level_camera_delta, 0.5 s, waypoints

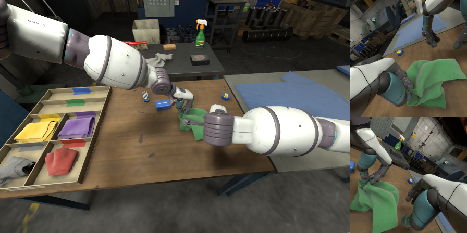R 174 502 366, 10 98 19, 43 -22 88, 41, tips 21 27 153, 30 88 154, 6 88 154. L 48 546 493, 0 100 0, -86 0 -51, 0, tips 22 -48 153, 31 -68 155, 6 -67 153. Base. Head -6 50. Camera 1410, 0 77 64, 100 0 0

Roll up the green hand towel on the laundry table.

R480511500502506498501t500500500i500501500m500501500 L500500500500500500500t502475489i498518492m500507496 B500500500
